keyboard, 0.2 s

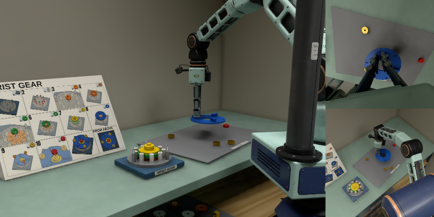R 138 275 1307, 0 100 0, 21 0 98, 11. Base. Camera 386, 0 19 98, 100 0 0

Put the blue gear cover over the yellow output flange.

> a23 r4 s27 x11
